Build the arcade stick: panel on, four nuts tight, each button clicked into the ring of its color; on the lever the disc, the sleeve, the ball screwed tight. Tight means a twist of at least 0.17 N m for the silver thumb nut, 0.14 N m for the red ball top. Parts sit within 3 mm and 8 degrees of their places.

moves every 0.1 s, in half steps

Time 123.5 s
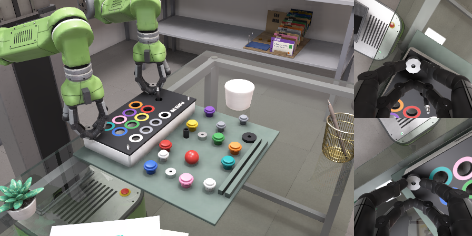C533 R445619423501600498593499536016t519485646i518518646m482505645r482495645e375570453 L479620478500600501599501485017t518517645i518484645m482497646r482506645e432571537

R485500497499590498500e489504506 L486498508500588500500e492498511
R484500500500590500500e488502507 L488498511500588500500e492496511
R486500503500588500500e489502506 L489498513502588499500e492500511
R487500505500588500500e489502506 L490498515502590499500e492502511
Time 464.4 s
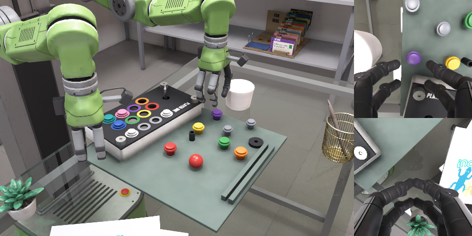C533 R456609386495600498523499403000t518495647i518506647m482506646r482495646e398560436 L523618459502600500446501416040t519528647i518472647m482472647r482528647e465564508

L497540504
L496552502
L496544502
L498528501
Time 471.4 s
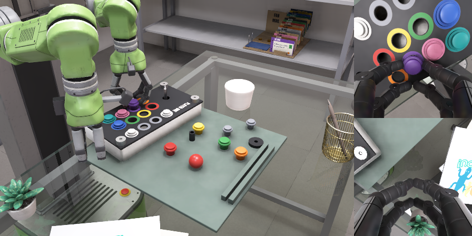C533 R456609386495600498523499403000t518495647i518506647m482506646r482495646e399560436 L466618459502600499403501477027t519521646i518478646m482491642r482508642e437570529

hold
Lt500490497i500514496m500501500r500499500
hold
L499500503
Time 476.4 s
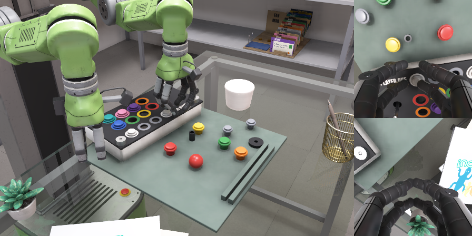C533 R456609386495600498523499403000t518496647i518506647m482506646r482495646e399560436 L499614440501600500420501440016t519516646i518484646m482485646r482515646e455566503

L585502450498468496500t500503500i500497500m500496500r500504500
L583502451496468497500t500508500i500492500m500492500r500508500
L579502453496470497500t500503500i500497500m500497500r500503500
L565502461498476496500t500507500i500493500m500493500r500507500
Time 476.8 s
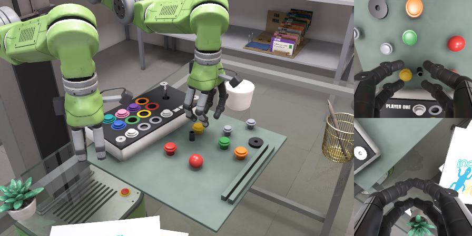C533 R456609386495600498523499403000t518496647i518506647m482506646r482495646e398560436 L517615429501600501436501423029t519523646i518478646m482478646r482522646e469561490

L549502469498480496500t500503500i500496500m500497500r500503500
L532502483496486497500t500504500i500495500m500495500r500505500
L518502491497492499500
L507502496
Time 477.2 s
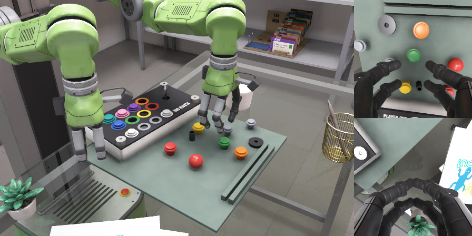C533 R456609386495600498523499403000t518496647i518506647m482506646r482495646e398560436 L524616425501600501443501418038t519527646i518473646m482473646r482527646e475557485

hold
hold
hold
L499510503
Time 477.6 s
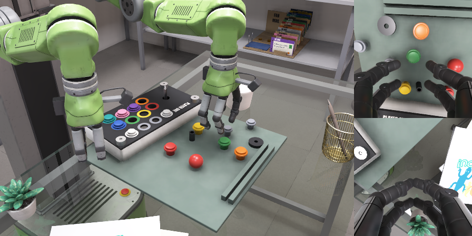C533 R456609386495600498523499403000t518496647i518506647m482506646r482495646e398560436 L524616425502600500443501418039t519527646i518473646m482472646r482528646e475557485

L499524503
L499542503
L500554500
L500548500
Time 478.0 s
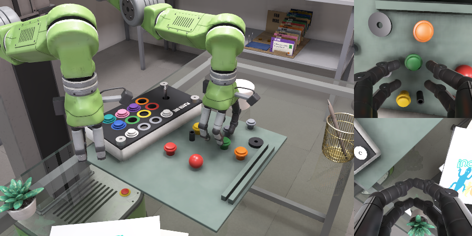C533 R456609386495600498523499403000t518496647i518506647m482506646r482495646e398560436 L524626425501600501443501418039t519527646i518473646m482472646r482528646e475560484

L499532503
L499514503
hold
hold
hold
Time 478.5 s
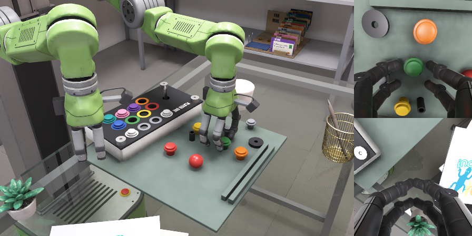C533 R456609386495600498523499403000t518496647i518506647m482506646r482495646e398560436 L524629425502600500443501418039t519527646i518473646m482472646r482528646e475562485

hold
hold
L496496502
L493494504
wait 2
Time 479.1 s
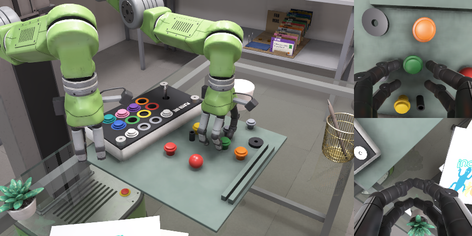C533 R456609386495600498523499403000t518496647i518506647m482506646r482495646e398560436 L524629425502600500443501418039t519527646i518473646m482472646r482528646e475562485

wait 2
Lt500495500i500505500m500505500r500495500
Lt500489500i500510500m500511500r500489500
Lt500499500i500501500m500502500r500498500
Lt500497499i500507498m500506498r500493498
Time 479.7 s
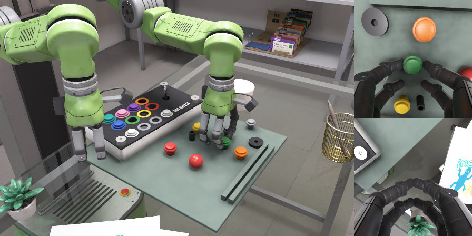C533 R456609386495600498523499403000t518496647i518506647m482506646r482495646e398560436 L524629425502600500443501418029t519522647i518476647m482479646r482521647e475562485

Lt500494497i500512496m500509496r500491496
Lt500491497i500513496m500511496r500489496
Lt500490498i500512497m500509498r500491498
Lt500490497i500512497
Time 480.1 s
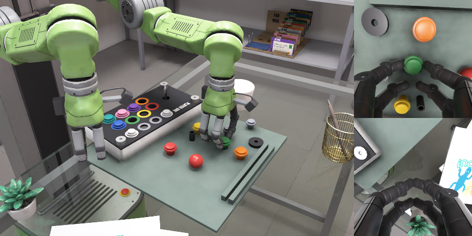C533 R456609386495600498523499403000t518496647i518506647m482506646r482495646e398560436 L524629425502600500443501418027t519522646i518479646m482488643r482511643e475562485

hold
Lt500490497i500514496m500503499r500497499
hold
Lm500502500
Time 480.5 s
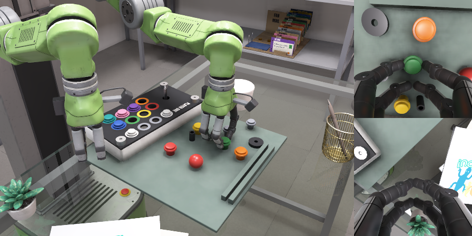C533 R456609386495600498523499403000t518497646i518505646m482505646r482496646e398560436 L524629425502600500443501418023t519519646i518480646m482492642r482508642e475562485

Ri500487494 Li500514496
hold
Rt500508496m500489495 Lt500491497m500502500r500498500
Rr500511495
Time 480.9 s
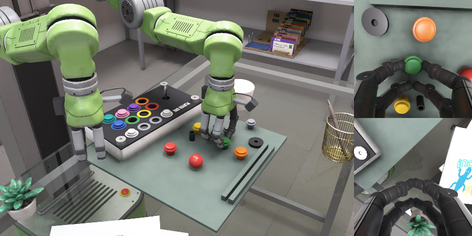C533 R456609386495600498523499403000t518497646i518505647m482505646r482497646e398560436 L524629425502600500443501418021t519518646i518482646m482493643r482507642e475562485

hold
Lt500490497i500514495m500502499
Rm500489495
L499494503
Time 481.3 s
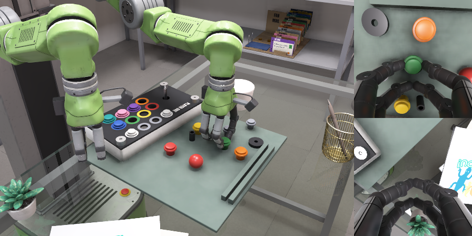C533 R456609386495600498523499403000t518496647i518506647m482506646r482495646e398560436 L524629425502600500443501418023t519519647i518481646m482493643r482507643e475562485

Rr500512494 L499488503
Ri500486493 L499478503
L496468505500498500500
L488466504499482498500
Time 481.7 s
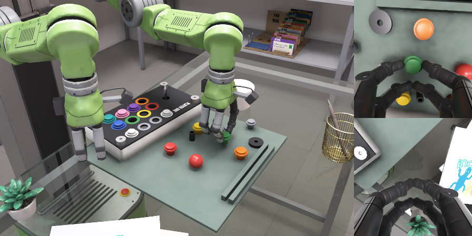C533 R456609386495600498523499403000t518496647i518506647m482506646r482495646e398560436 L523623426502600500445501416025t519520647i518479647m482493643r482507643e474561485

Rm500487494r500513494 L480470504500462500500
L468474508500442500500
L458478511500426500500
L456480515501414502500
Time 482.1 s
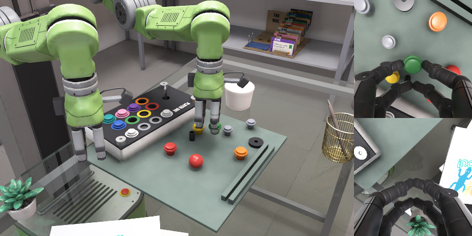C533 R456609386495600498523499403000t518496647i518506647m482506646r482495647e398560436 L516618427502600500490501400026t519520647i518478647m482493643r482507643e470564488

L456480515501408502500
L454482516501408502500
L453484514501408502500
L453486514501406502500
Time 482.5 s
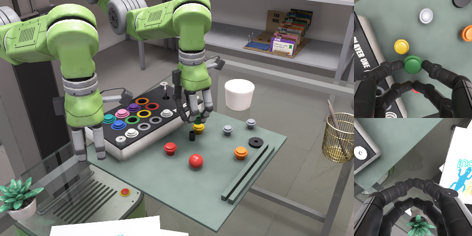C533 R456609386495600498523499403000t518496647i518506647m482506646r482495647e398560436 L506615430501600501557500418026t519520647i518478647m482493643r482507643e464569492

L454486516501406502500
L452488516503406501500
L449488516503406501500e478508514
L450490513501408502500
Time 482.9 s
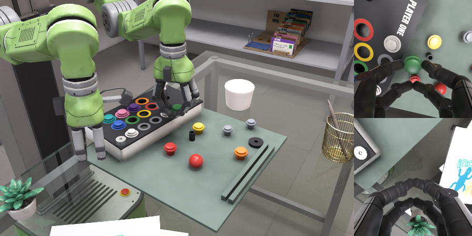C533 R456609386495600498523499403000t518496647i518506647m482506646r482495647e398560436 L496612433500600502597500476026t519520647i518478647m482493643r482507643e458572496

L450492513501408502500
L450494513501406502500
L452492512500406500500
L450496513501408502500
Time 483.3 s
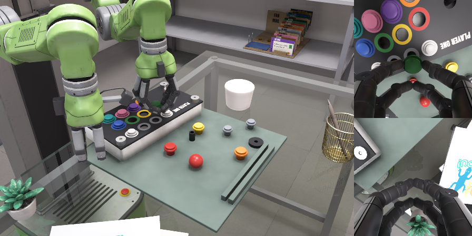C533 R456609386495600498523499403000t518496647i518506647m482506646r482495647e398560436 L485610436499600500589501545026t519520647i518478647m482493643r482507643e453576499

L451500515501408502500
L454504516501410502500
L457508514501416502500
L464512510501432502500
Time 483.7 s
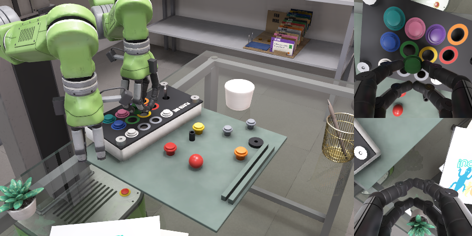C533 R455609386495600498523499403000t518496647i518506647m482506646r482495647e398560436 L475612438498600500543501590026t519520647i518478647m482493643r482507643e448576504

L474516507500450500500
L485520506500470500500
L495518503
L499512503
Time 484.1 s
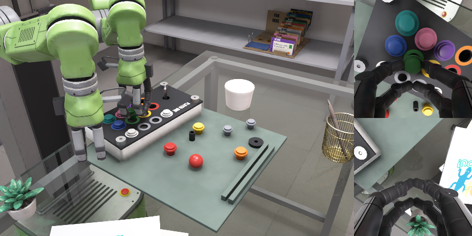C533 R456609386495600498523499403000t518496647i518506647m482506646r482495647e399560436 L473616439498600500526501597026t519520647i518478647m482493643r482507643e446580506

hold
hold
hold
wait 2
L499506503
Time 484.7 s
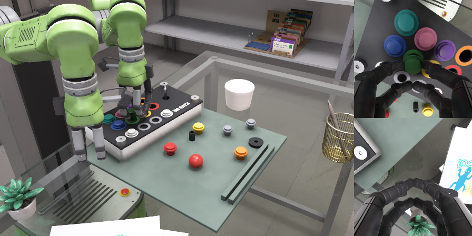C533 R456609386495600498523499403000t518496647i518506647m482506646r482495647e398560436 L473616439498600500526501596026t519520647i518478647m482493643r482507643e446581506

L501512502
L499512503
L499510503
Rm500489495r500511494 Le500498504
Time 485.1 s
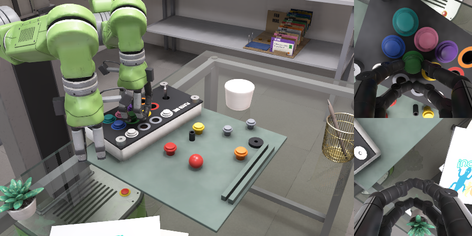C533 R456609386495600498523499403000t518496646i518506647m482505646r482496646e398560436 L473619439498600500526501596024t519519647i518479647m482493642r482507643e446583506

Rr500512494 L499500503
Rm500488494
hold
Rt500509496m500488494
Ri500486493r500513494 L499500503
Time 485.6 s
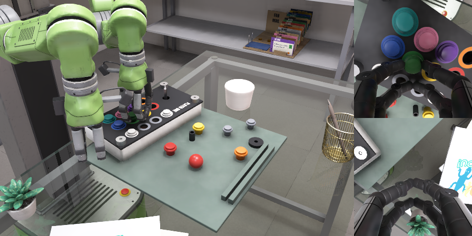C533 R456609386495600498523499403000t518496647i518506647m482506646r482495646e398559436 L473619439498600500526501596024t519519647i518479647m482493642r482507643e446582506

Rt500510495i500485493 L499502503
Rt500509495i500486493r500513494 L501504502t500491497i500513496
Lt500497499i500505499m500501500r500499500
Rt500510495i500485493r500513493 Lt500500499i500501500m500499500r500501500
